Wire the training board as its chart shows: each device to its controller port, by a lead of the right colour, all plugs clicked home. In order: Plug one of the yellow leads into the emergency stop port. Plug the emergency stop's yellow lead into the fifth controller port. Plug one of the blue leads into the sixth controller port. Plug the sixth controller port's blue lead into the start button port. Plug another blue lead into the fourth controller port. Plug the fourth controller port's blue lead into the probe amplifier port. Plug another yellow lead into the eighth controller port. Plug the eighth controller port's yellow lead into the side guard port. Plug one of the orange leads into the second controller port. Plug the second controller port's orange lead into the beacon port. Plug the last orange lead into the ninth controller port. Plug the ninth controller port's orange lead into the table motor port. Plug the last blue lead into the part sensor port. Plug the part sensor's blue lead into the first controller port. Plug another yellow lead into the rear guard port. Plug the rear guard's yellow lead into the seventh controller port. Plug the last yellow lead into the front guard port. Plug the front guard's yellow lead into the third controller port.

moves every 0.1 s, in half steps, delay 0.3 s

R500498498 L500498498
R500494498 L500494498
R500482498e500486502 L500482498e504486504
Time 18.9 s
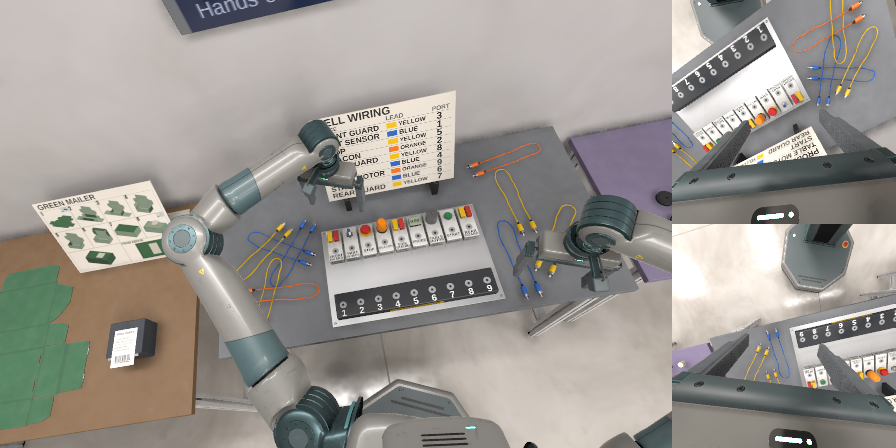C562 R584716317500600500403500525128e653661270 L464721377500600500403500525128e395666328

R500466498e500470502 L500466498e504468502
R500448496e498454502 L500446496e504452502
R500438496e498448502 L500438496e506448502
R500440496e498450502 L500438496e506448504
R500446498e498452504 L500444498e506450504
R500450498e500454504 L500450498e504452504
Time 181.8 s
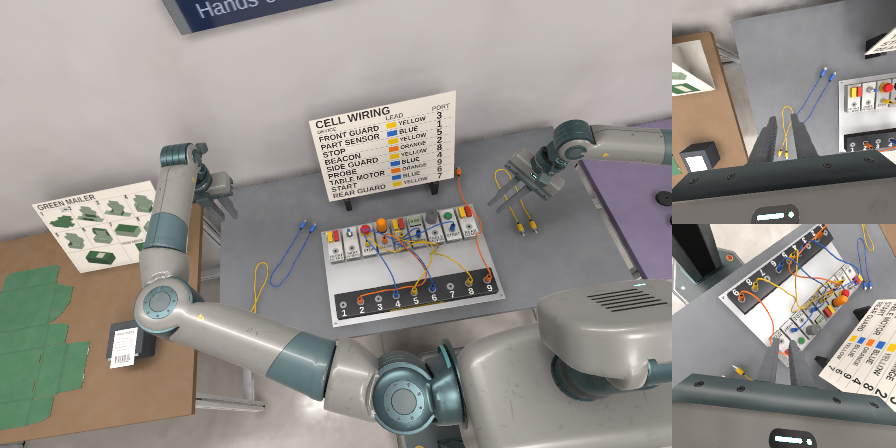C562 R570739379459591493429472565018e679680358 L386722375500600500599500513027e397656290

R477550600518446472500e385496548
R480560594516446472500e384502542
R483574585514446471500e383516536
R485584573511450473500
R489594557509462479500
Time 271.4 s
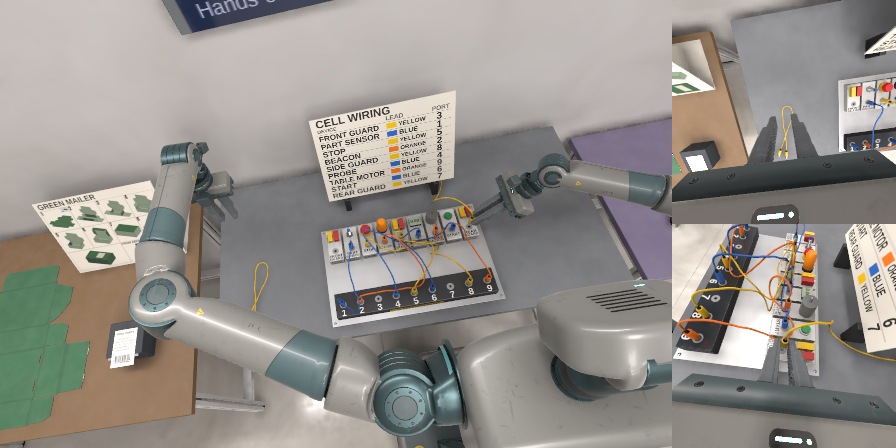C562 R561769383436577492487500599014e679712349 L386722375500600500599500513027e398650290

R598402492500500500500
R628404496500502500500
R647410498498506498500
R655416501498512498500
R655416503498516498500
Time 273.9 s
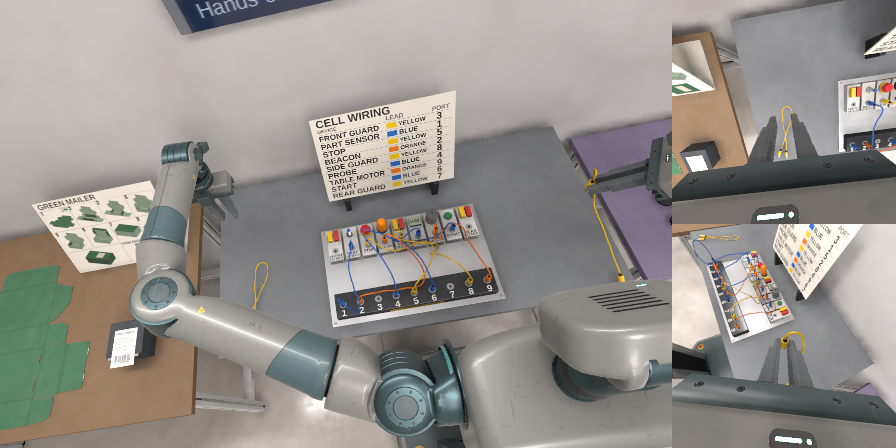C562 R615710372444578526542500591014e721671300 L386722375500600500599500513027e399650290

R336588538503520504500e376596650
R344596505503518504500e376606622
R360606478503516504500e378614592
R389626468504512502500e403622550
R419642472e423620517
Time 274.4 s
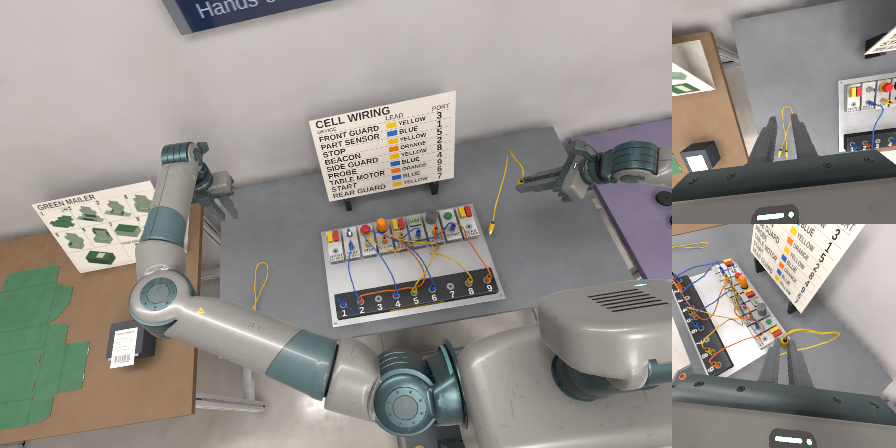C562 R583729386447577535555500583014e702689335 L386722375500600500599500513027e399650290

R449642486e451604490
R470630496e470584478
R486598500e482558480
R494568501e490536485
R498538500e495520491
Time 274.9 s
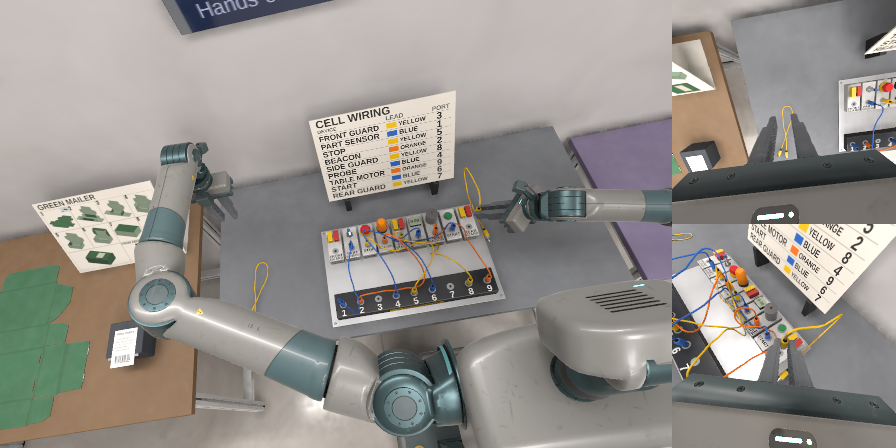C562 R562756382448576539561500580014e682713346 L386722375500600500599500513027e398650290

R500522500e497510496
Re498506498
hold
hold
hold
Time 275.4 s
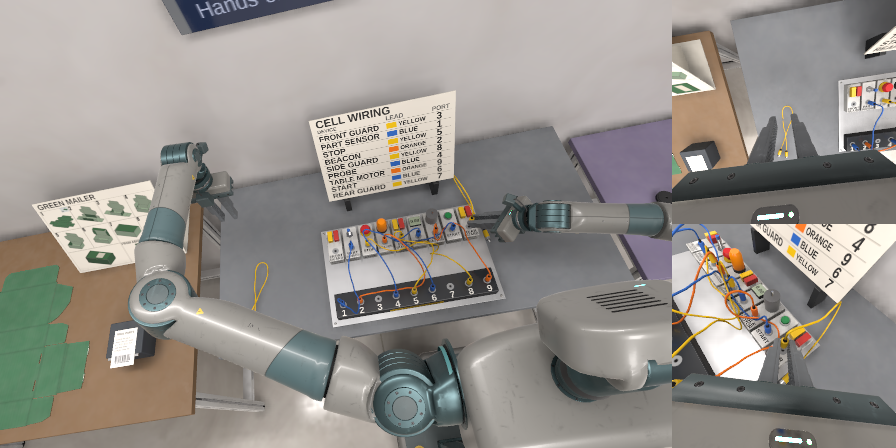C562 R561769382448576539561500580014e680721342 L386722375500600500599500513027e398650290

R500506498
R502514500
R502520500
R502520500
R502522498
R502524498
R502528498
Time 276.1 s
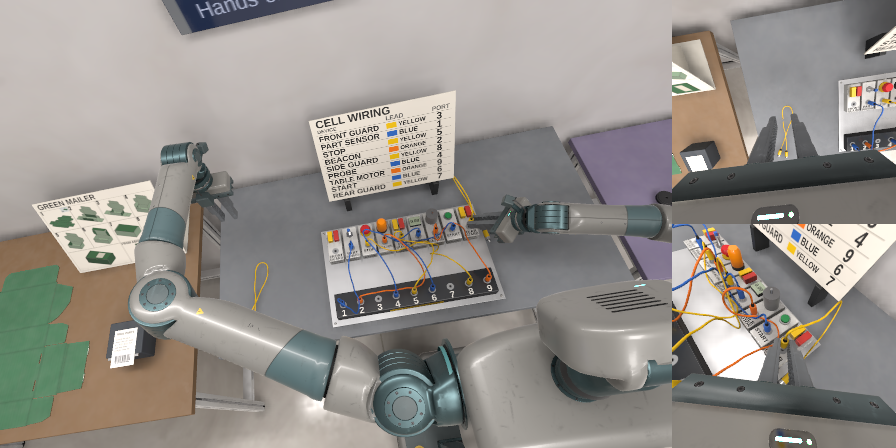C562 R561771383448576539560500580014e680722342 L386722375500600500599500513027e399649290

R502532498e497512494
R502530498e496510498
Re496506501
R502520498
R502520498496502498500
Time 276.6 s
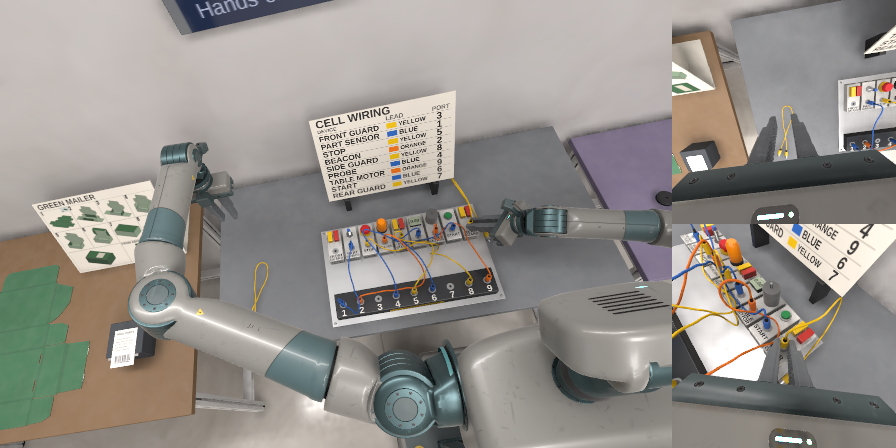C562 R561775383448575540560499580014e680725340 L386721374500600500599500513027e399649290

hold
hold
R502522500
R502524500
R502526500
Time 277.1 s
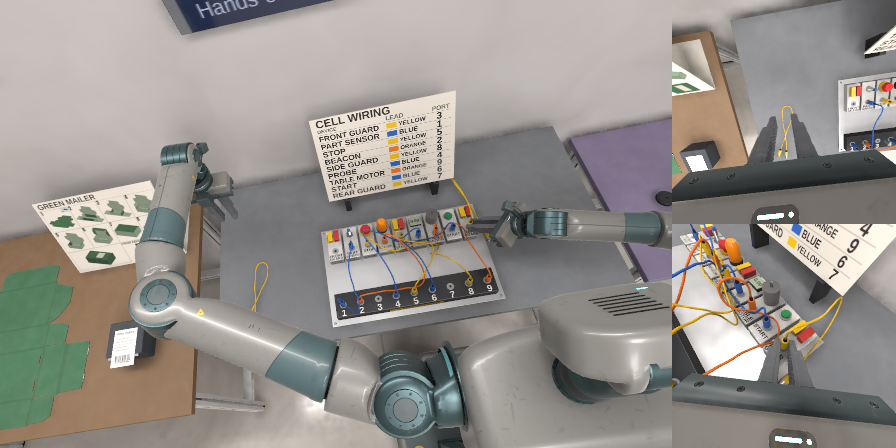C562 R561776383447574541561500579014e680725339 L386722374500600500599500513027e399650290

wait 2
R502512498
R502502496497500496510
R502500496
hold
R502492496
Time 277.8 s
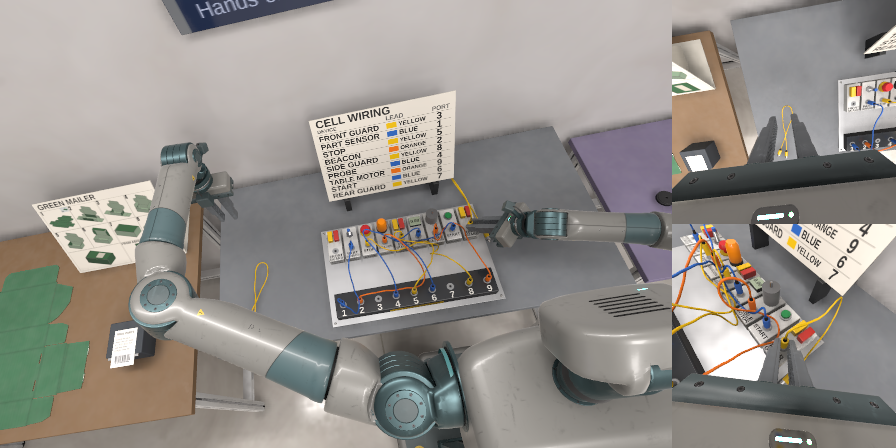C562 R561776383447574541561500579014e680725339 L386722374500600500599500513027e399650290

hold
hold
R504496499
R509488495
R516472488
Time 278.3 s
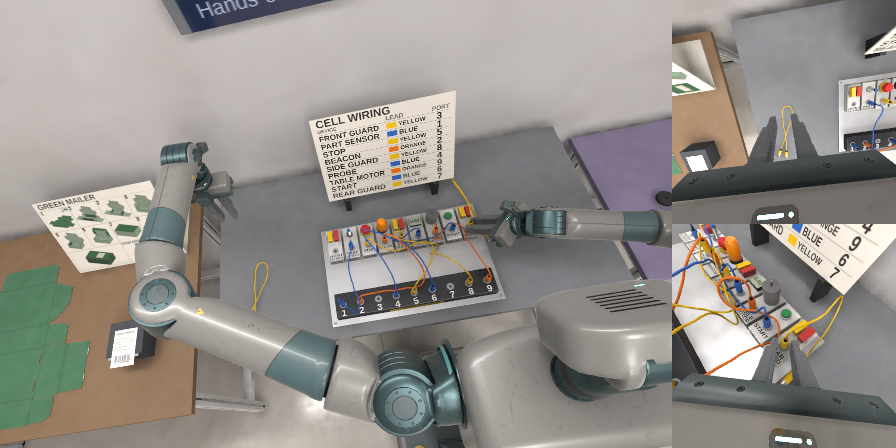C562 R561776382448575540561500579024e680725340 L386722375500600500599500513027e398650290

R527442479e524464503
R535412476498500500500e533444508
R536380488494502499500e529422524
R530366500486504498503e520410537
R525374497468508498500e502406549
